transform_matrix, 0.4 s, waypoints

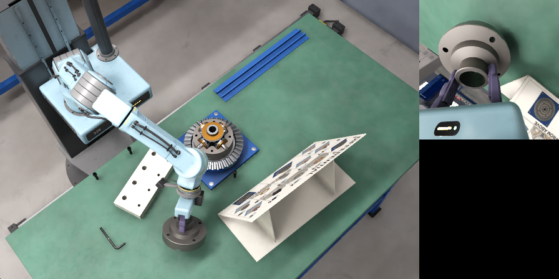R 715 -42 91, 29 -40 -87, -51 70 -50, 52. Base. Camera 1176 -290 1453, -39 30 -87, 66 75 -4
matrix: -0.809 -0.512 0.289 0.715 -0.588 0.700 -0.405 -0.042 0.005 -0.497 -0.868 0.091; gripper: 0.052
base: 0.000 0.000 0.000

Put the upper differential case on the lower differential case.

matrix: -0.941 -0.285 0.182 0.659 -0.338 0.802 -0.492 0.067 -0.005 -0.524 -0.851 0.191; gripper: 0.042
